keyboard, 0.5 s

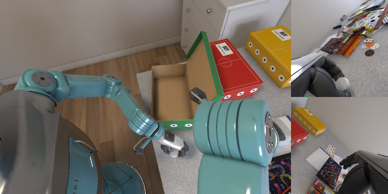R 174 380 108, 0 100 0, 98 0 21, 96, tips 15 -12 123, 21 106 124, 4 106 125. L 27 682 176, 4 99 -14, -98 7 17, 30, tips 15 -24 124, 21 -68 125, 4 -69 126. Camera 784, -11 82 55, 99 13 0

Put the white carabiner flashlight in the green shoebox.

L> a1 r22 w17 e3 x15 thumb 1 -3 0 index 0 2 0
